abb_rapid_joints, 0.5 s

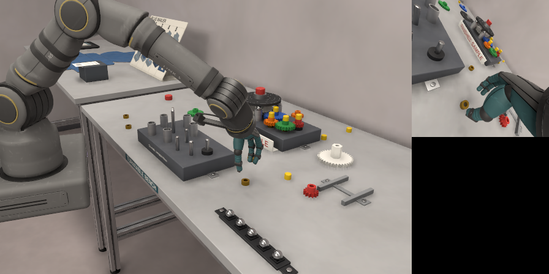R joints 32 36 3 89 45 47 -94, 535 -152 57, 0 0 -100, 82 57 0, 42, tips 13 12 104, 18 67 105, 3 67 105. Torso joints 505. Base. Camera 205 -860 457, 28 87 -40, 95 -31 0
MoveAbsJ [31.6,36.3,2.9,89.2,45.3,46.8,-94.3], vmax, fine, tool0;
g_MoveTo 42.1;
Set_thumb [12.9,12.2,104.1];
Set_index [17.7,67.0,105.2];
Set_middle [3.5,66.8,104.8];
Set_torso [505.0];
Set_base [0.0,0.0,0.0];

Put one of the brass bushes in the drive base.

MoveAbsJ [32.3,38.7,3.9,90.0,46.7,44.2,-97.1], vmax, fine, tool0;
g_MoveTo 42.5;
Set_thumb [13.1,11.8,104.1];
Set_index [17.7,67.2,105.2];
